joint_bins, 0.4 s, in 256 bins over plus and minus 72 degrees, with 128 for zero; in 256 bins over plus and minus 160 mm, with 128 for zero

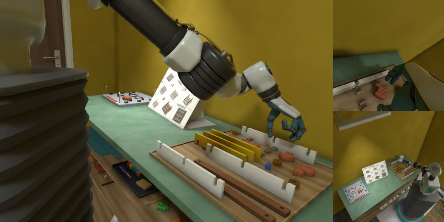R joints 11 50 63 12 -77 85, 336 -716 867, 0 0 -100, -16 -99 0, 52, tips 15 13 124, 24 81 125, 7 81 125, -10 41 66, -21 39 59. Torso joints 395. Base. Camera -401 -419 1126, 95 13 -27, 14 -99 5

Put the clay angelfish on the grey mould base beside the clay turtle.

134 126 113 124 136 125 140 128 128 128 128 128 128 128 128 128 128 128 128 128 128 128 128 128 128 128
